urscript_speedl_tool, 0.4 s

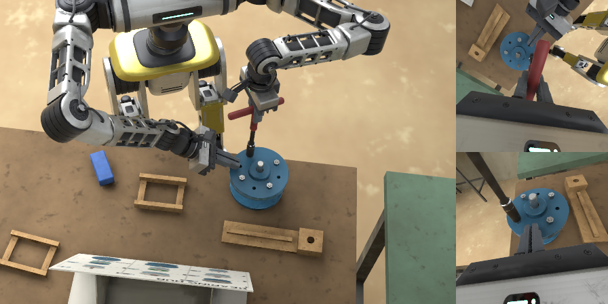R 103 1571 960, 84 55 -1, -1 0 -100, 3. L 142 1396 990, 0 100 0, -38 0 93, 17. Base. Camera 2466, 5 84 53, 100 -6 0

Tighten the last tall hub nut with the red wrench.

speedl(in_tool([0.000, 0.000, 0.000, 0.00, 0.00, 0.00]), a=5) # right
rq_move(240) # right
speedl(in_tool([0.003, -0.003, 0.001, -0.01, -0.02, 0.22]), a=5) # left
rq_move(254) # left
set_base([0.000, 0.000, 0.000])
